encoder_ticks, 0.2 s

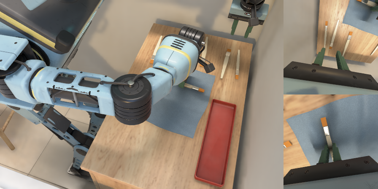R joints 123 5 -97 82 94 -84 85, 504 38 17, 0 0 -100, -15 -99 0, 12. L joints 129 15 -82 49 -98 107 -63, 663 198 163, 1 14 -99, -100 8 0, 36. Torso joints 365. Base. Camera 537 -609 771, -17 58 -79, 96 27 -1
3443,2108,946,2984,3114,1096,3015,12,3513,2222,1115,2602,935,3267,1333,36,365,0,0,2048

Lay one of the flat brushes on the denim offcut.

3441,2107,945,2983,3113,1097,3015,0,3513,2222,1115,2602,935,3267,1333,36,365,0,0,2048
